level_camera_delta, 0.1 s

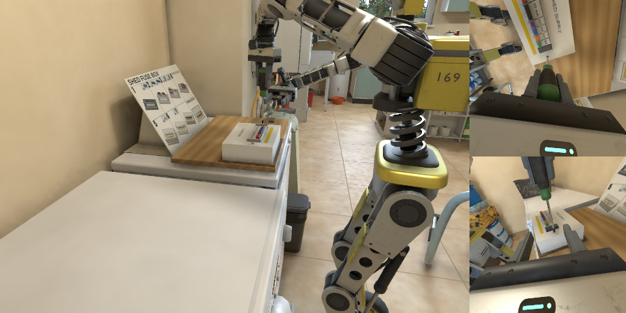R 151 279 1190, -44 14 -89, -90 0 44, 60. L 100 194 1110, 0 100 0, -71 0 70, 29. Base. Camera 1277, 0 39 92, 100 1 0

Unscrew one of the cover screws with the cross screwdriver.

R500500500 L500495500500500500490 B500500500
